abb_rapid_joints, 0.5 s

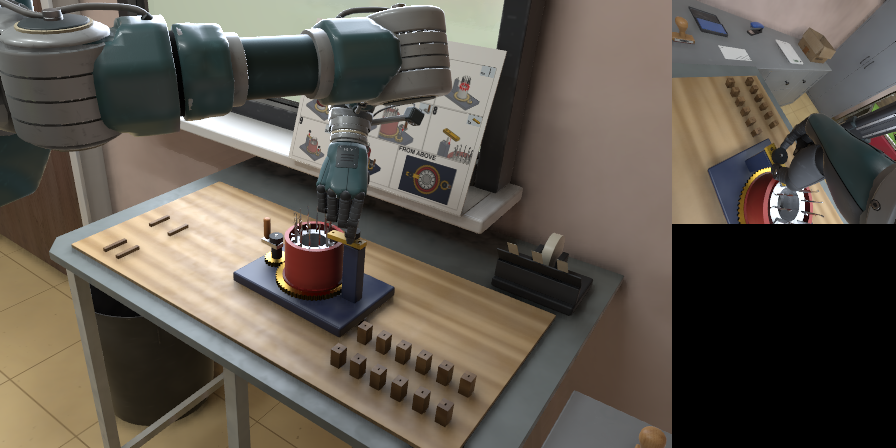R joints 93 43 -116 84 -75 102 17, 475 -266 162, 0 0 -100, -93 -37 0, 14, tips 16 28 124, 15 68 125, 6 45 69, -10 41 62, -22 41 56. Torso joints 811. Base. Camera -298 -619 636, 79 39 -48, 46 -89 4
MoveAbsJ [92.6,42.6,-115.6,83.5,-74.5,101.8,16.6], vmax, fine, tool0;
g_MoveTo 13.5;
Set_thumb [15.8,28.0,123.9];
Set_index [14.7,67.7,124.9];
Set_middle [6.4,45.3,69.3];
Set_ring [-9.8,41.0,61.9];
Set_little [-22.0,41.0,55.9];
Set_torso [811.4];
Set_base [0.0,0.0,0.0];

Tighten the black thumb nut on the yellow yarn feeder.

g_MoveTo 2.6;
Set_thumb [0.4,37.2,124.2];
Set_index [30.3,59.8,124.6];
Set_middle [6.3,45.3,68.9];
Set_ring [-9.8,41.0,61.5];
Set_little [-21.7,41.0,55.5];
